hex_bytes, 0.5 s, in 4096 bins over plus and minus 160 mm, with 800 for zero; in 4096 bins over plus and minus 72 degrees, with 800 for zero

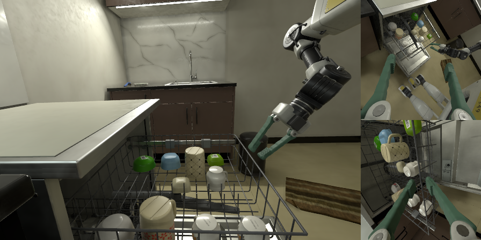R 240 248 506, -65 76 3, 76 65 -1, 26. L 209 -208 52, -19 73 66, 73 -34 59, 124. Camera 952, -1 25 97, 100 4 0

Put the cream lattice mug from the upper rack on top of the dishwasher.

8B16EB683871785632B02800800800800800800000
